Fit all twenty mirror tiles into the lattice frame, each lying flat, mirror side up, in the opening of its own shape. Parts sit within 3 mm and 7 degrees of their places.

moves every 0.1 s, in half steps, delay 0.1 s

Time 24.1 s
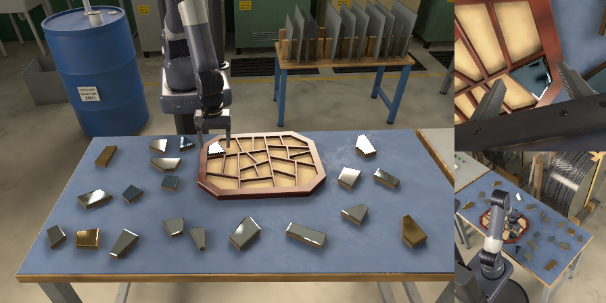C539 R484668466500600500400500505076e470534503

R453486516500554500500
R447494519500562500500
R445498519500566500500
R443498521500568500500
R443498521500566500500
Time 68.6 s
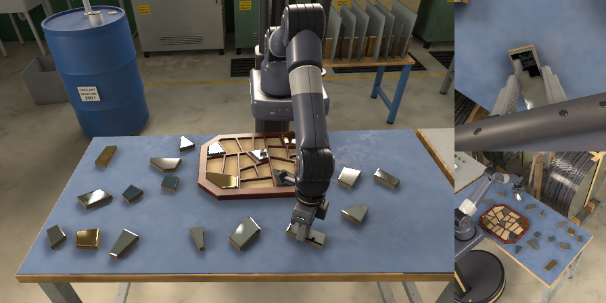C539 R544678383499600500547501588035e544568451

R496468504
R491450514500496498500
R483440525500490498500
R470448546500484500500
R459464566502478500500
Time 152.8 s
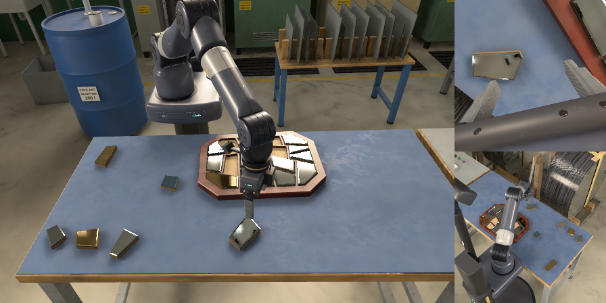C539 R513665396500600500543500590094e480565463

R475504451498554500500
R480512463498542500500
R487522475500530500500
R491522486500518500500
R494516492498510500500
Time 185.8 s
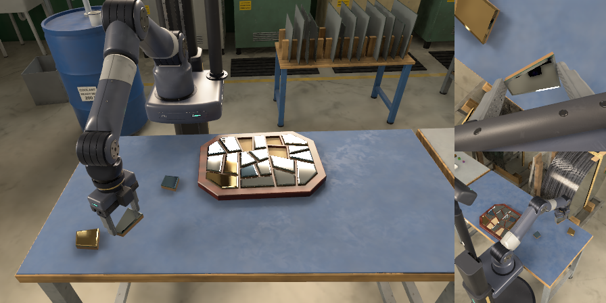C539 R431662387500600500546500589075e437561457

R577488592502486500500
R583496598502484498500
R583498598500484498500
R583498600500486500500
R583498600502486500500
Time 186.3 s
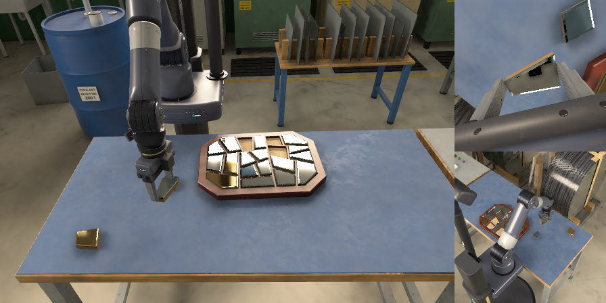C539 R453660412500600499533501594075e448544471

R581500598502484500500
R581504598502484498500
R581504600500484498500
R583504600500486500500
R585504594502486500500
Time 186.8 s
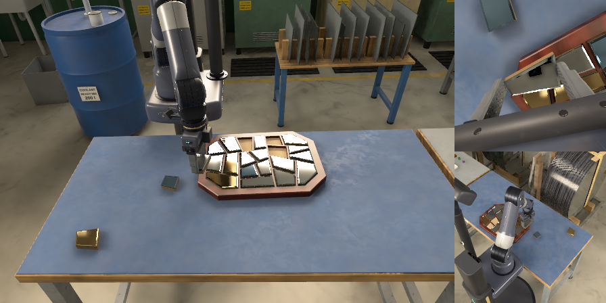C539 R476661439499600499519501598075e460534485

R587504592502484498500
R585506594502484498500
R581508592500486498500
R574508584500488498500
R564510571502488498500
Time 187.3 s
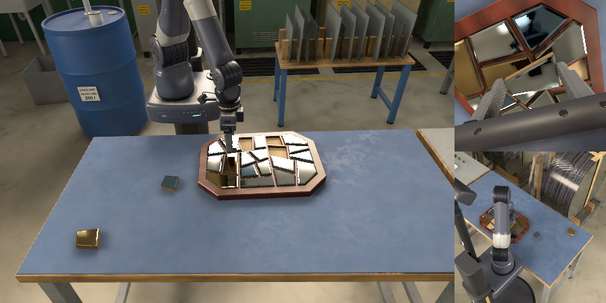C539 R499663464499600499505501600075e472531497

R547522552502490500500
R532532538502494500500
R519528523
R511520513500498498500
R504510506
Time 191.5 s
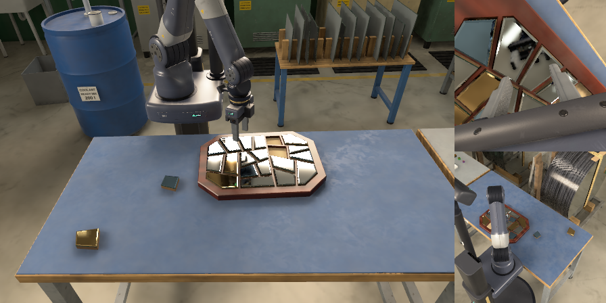C539 R506666476500600500555500584051e479531502

R484504503500564500460
R486502503500558500467
R490500503500550500500
R492504502500540500500
R494508500500526500500
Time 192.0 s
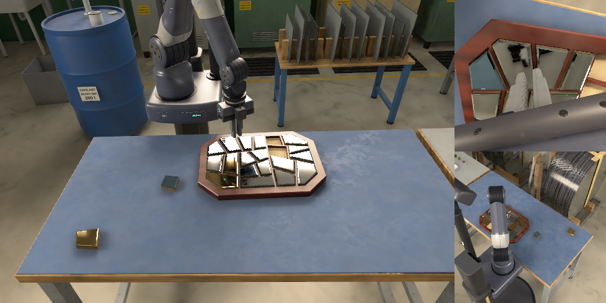C539 R502667477500600500592500540006e478531502

R494506500500516500500
R496504500500510500500
hold
hold
hold
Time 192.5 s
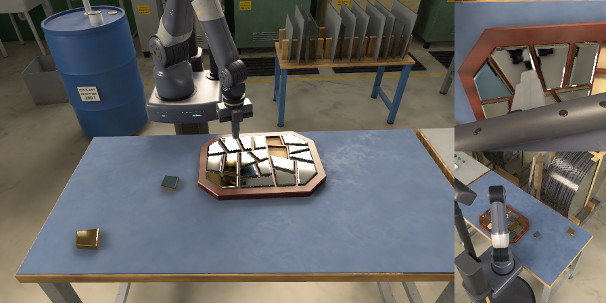C539 R501668477500600501597500526000e478532500

R498508500
R496516500
R498520498
R498518500
R498512500
R500508502
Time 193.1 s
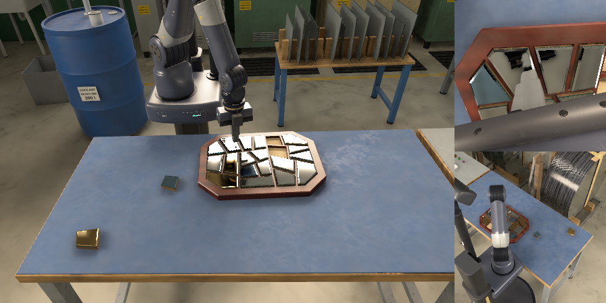C539 R501672476500600501597500526000e481534497

R504504502
R506500502
R504498502
R502498502
R502498502
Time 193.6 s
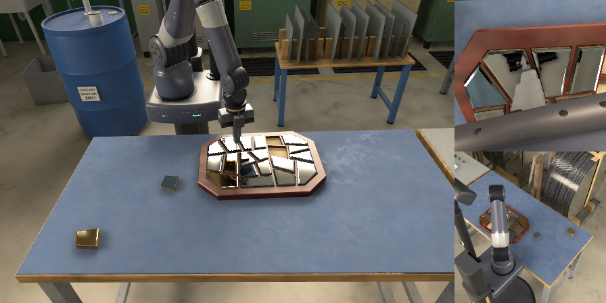C539 R503674477500600501597500526000e482535497

R502498502
hold
hold
R496492500
R494484498
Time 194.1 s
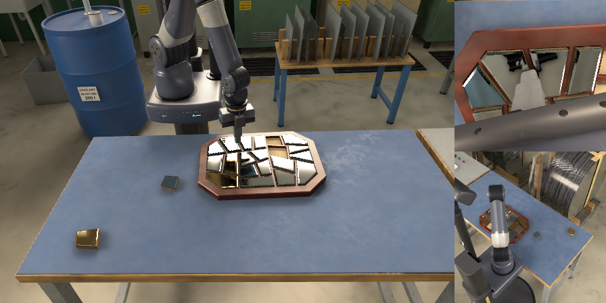C539 R503673477500600501597500526000e483535497

R494474498
R496472500
R498482500
hold
hold
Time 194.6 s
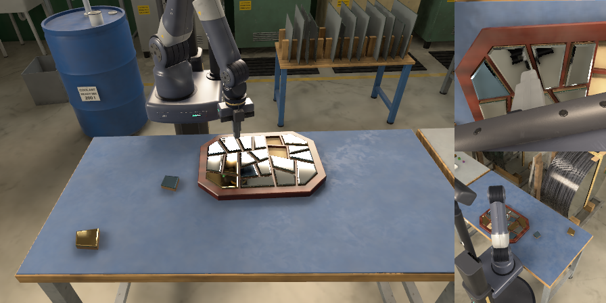C539 R503668476500600500597500526000e479532501

hold
R486488493500494500540
R471478481500486500540
R452478468500476498540
R438484455500466500540
R419490440500456500540
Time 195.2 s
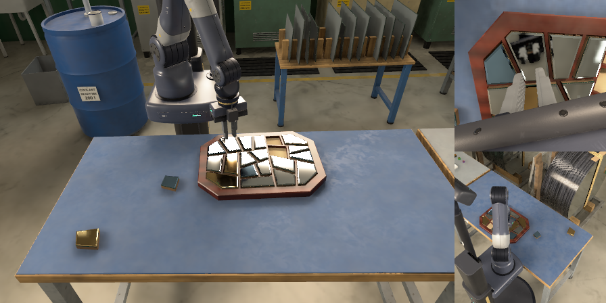C539 R495664471500600501592499539023e473530501

R404498429498450500500
R398500427498448500500
R402500427500448502500
R400500427500448502500
R402500429498448502500
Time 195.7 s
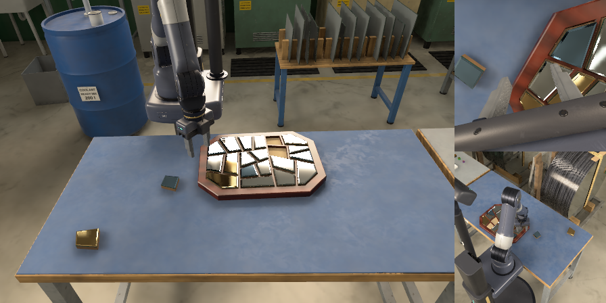C539 R470664452500600501564499577058e459530492

R413508436498454502500
R427518448498462502500
R442526459498470500500
R460526470500478500500
R475522481500486502500
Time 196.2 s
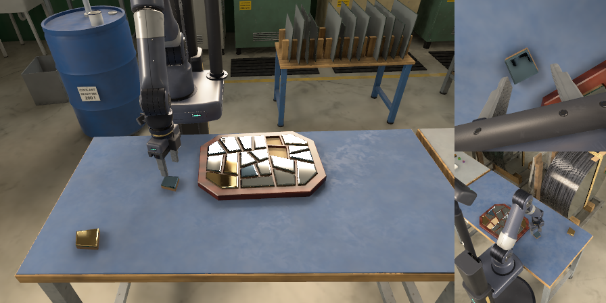C539 R450668438501600500532499595058e448535481

R488516491498492502500
R496508496
R498500498
hold
hold
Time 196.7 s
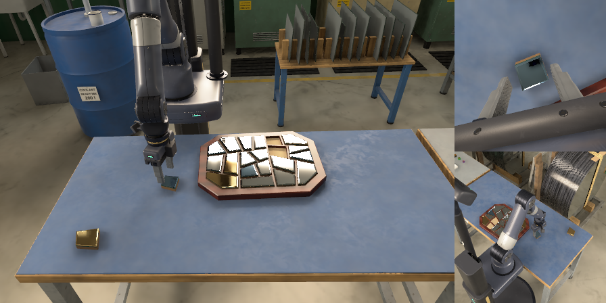C539 R447671435500600500527500596058e446539477

hold
hold
hold
R500500504
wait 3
R498508500
R498520498
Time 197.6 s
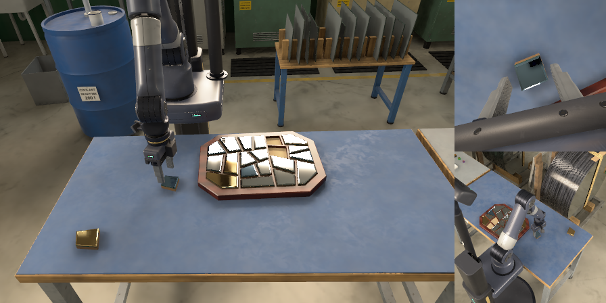C539 R448671435500600500527500596058e447538477

R500526500
R500526500
R500520500
R500514500
R500506502
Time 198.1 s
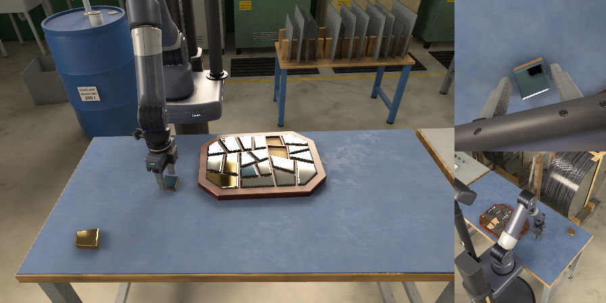C539 R448678435500600500527500596058e447542473

hold
hold
R498500502500500500478
hold
hold
hold
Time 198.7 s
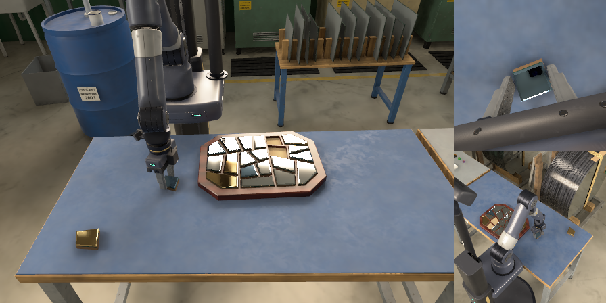C539 R447678435500600500527500596046e447543472

hold
hold
R500484500
R502466502
R512442509
R527428517500498500500
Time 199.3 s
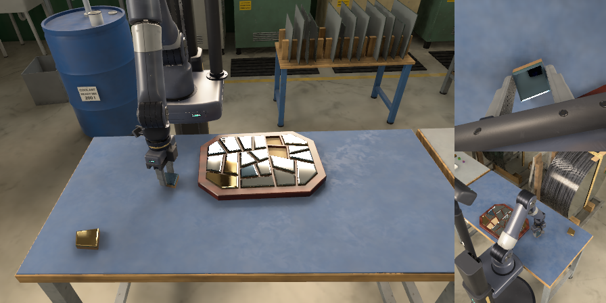C539 R448673435500600500527500596045e447541474

R550434529500496500500
R570454540502494500500
R589478549502494498500
R603494555500492498500
R607500559500492498500
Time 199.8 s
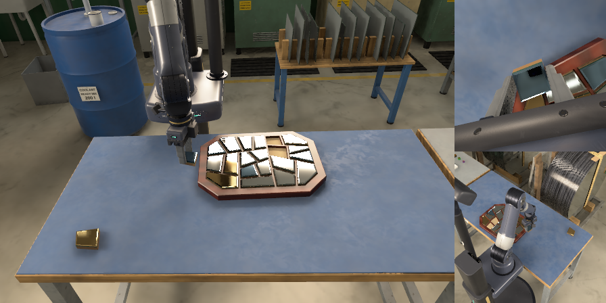C539 R466661445499600500523500597045e454531489

R607502559500492498500
R605500557500492498500
R607498557500492498500
R609500558502492498500
R609504560502492498500
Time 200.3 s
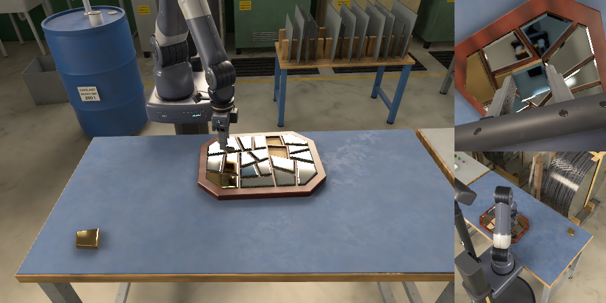C539 R496661461499600500515500599045e469530497

R611506558500494498500
R607508555500494500500
R597510549502492500500
R582514546502494498500
R562522535500496498500
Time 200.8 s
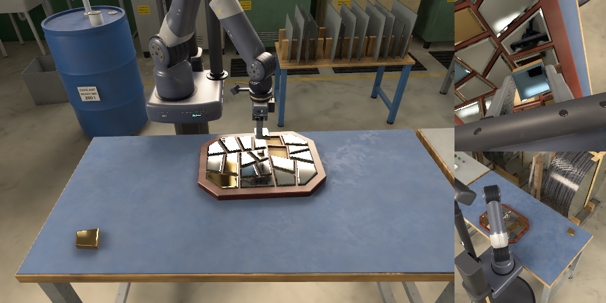C539 R524663475499600500509500600045e485534503

R543530524500496498500
R527528515
R514518509
R504508504
hold
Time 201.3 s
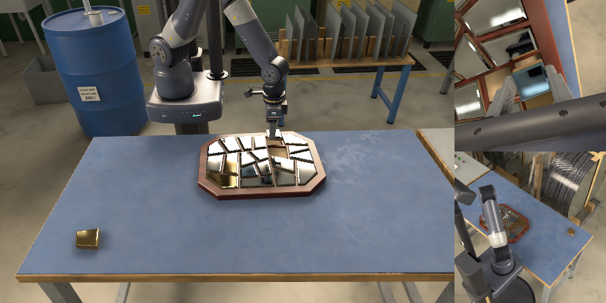C539 R533670481500600500507500600045e494539504

hold
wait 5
R496506498
R496514498
R496520500
R498520502
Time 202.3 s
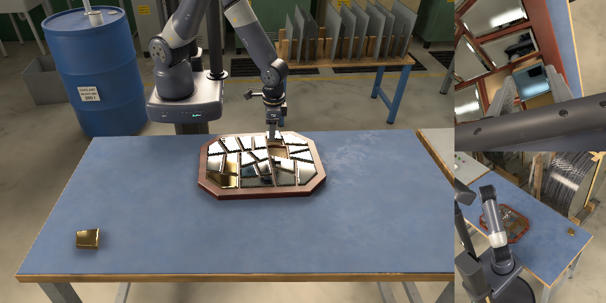C539 R533671480500600500507500600045e496540503

R498516502
R498510500
hold
hold
R498500500500500500514
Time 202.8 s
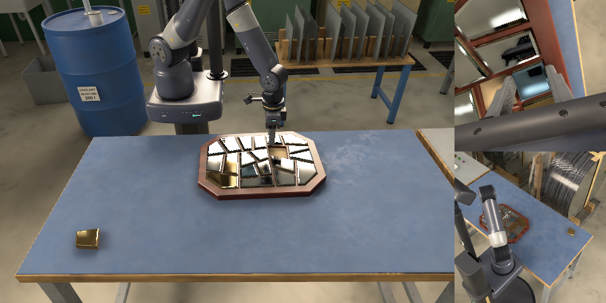C539 R533675480500600500507500600045e498542502

R498500500500500500507
hold
hold
hold
hold
R498486500
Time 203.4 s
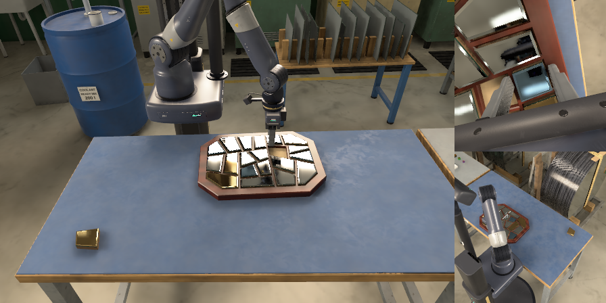C539 R533675480500600500507500600052e498542502

R496470498500500500517
R483450489
R469440478
R450446463
R431462449
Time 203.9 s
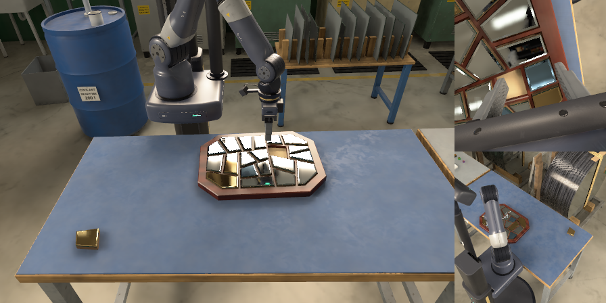C539 R528664477500600500507500600069e490536504

R413480436
R402494427
R396500423
R398502427
R398502427498502500500
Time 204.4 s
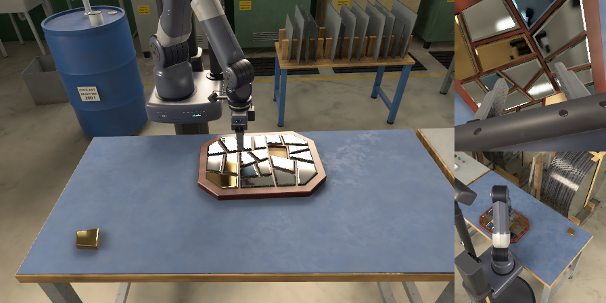C539 R503661458500600501507499600069e475532497

R394502423
R394500423
R394498421500500502500
R394496421
R394498423
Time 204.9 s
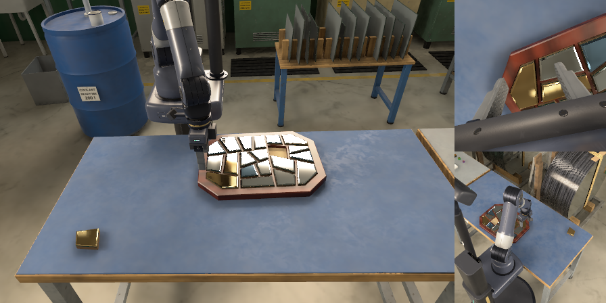C539 R475661437501600501508499600069e461534486

R394502423498502502500
R396504421
R394504419
R398504419
R398506419
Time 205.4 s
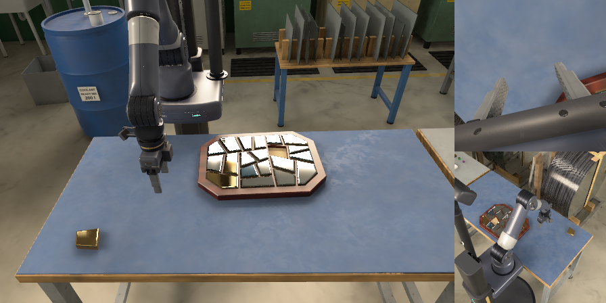C539 R446661415500600501509499600069e447540475

R398506421
R398506423
R398508425498502500500
R406508433
R423508444
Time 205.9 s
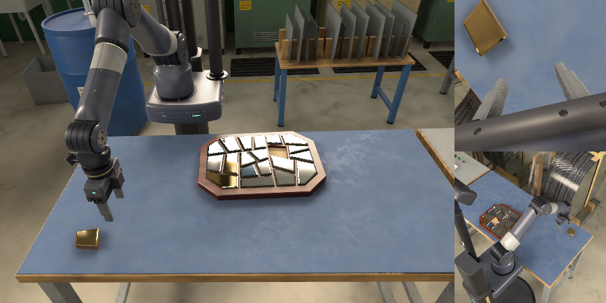C539 R418664394500600500509500600069e432554463

R444518457
R460530468
R475530479
R487522489
R494510496
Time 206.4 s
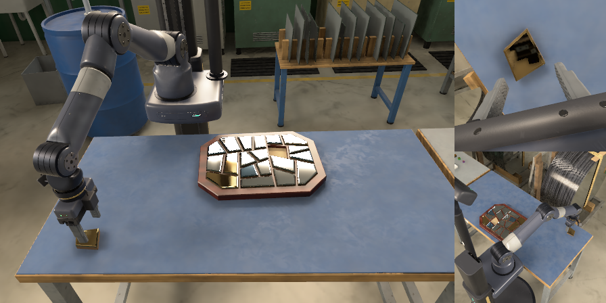C539 R406670384500600500509500600069e424568456

R498502500
hold
hold
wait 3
R502496504
hold
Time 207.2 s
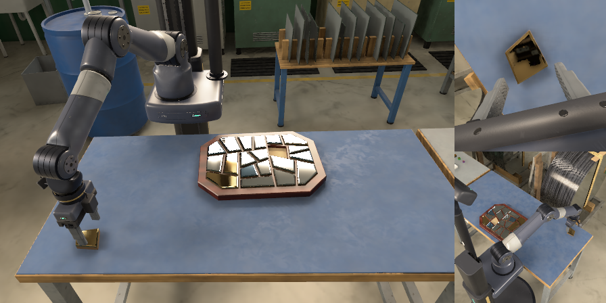C539 R405671384500600500509500600069e424570455

hold
hold
R500510500
R500520498
R502526498
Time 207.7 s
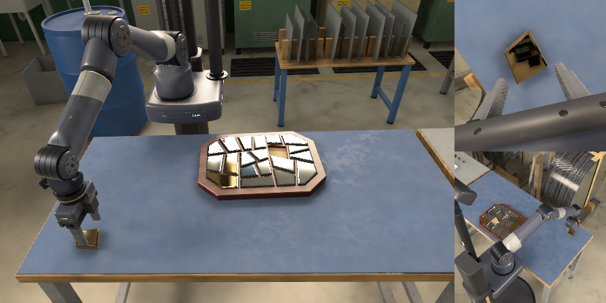C539 R406672384500600500509500600069e424570455

R502524502
R500520502
R500514502
R500506502
R500500502
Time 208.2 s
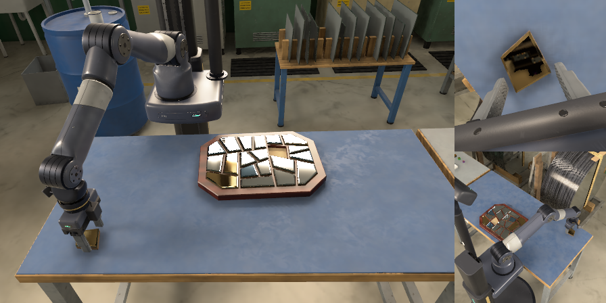C539 R406678384500600500509500600069e424574453

hold
R500498500500500500478
hold
R500498502
hold
hold
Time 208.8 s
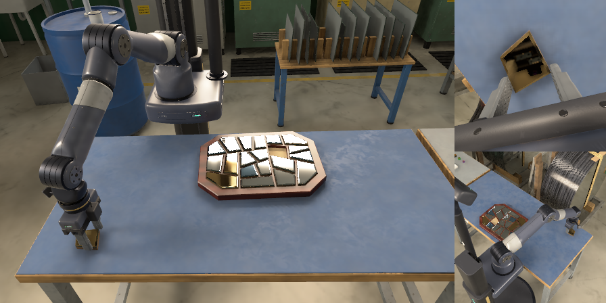C539 R406678384500600500509500600056e424574453

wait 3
R500486502
R502468502
R513440511500502500500
R531420522
R556426535500502500500
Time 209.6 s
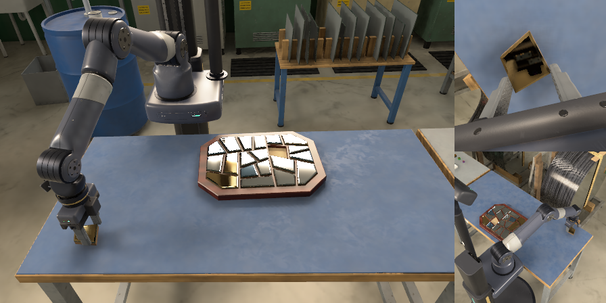C539 R407671384500600500510500599056e425569455

R579448548502504500500
R599474561502506500500
R614492570500506500500
R622500574500506500500
R622500572502508500500
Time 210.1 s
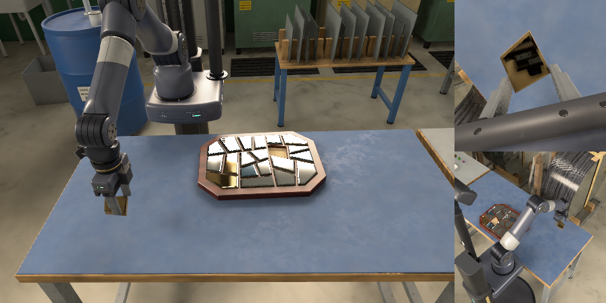C539 R430660398500600500514500599056e438550466

R622500572502508498500
R620500572500506498500
R620498572500506500500
R620496570500506500500
R620496570500506498500
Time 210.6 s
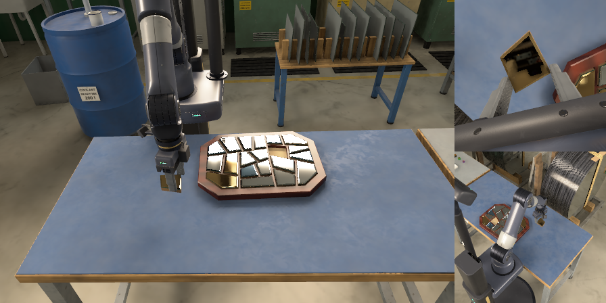C539 R463660417499600500521500598056e455540476

R620496572502506498500
R620500572502506498500
R622504574500506498500
R624506574500508500500
R624506574500508500500
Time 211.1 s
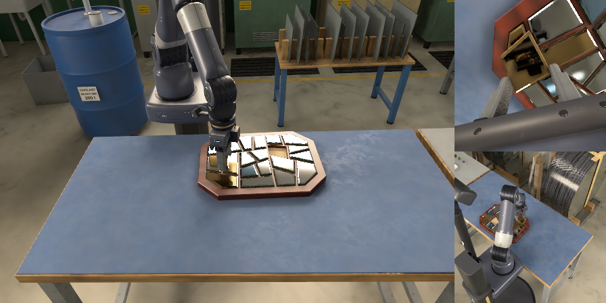C539 R497660437499600500526500596056e471537486

R624508576500506498500
R620510576502506498500
R604510567502506498500
R589512555500504498500
R568520543500504498500
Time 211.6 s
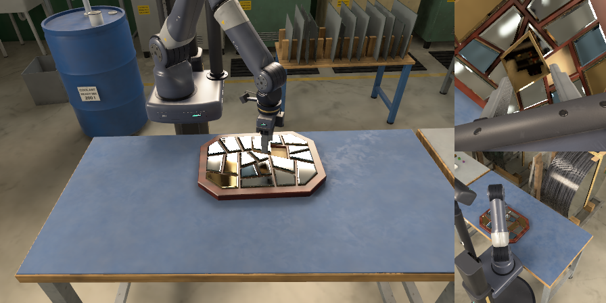C539 R529663457499600500533500594056e488540495

R548528530
R527526517
R514520509
R506510504
hold
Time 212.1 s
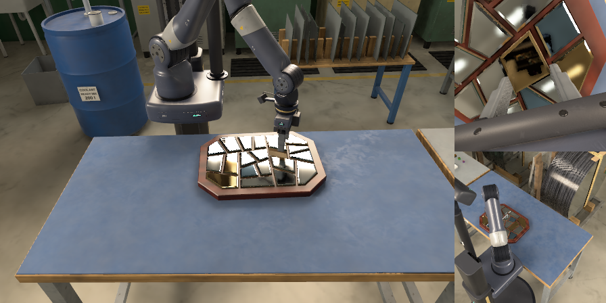C539 R541669465500600500534500594056e497545496

hold
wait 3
R498498498
R496498498
hold
hold
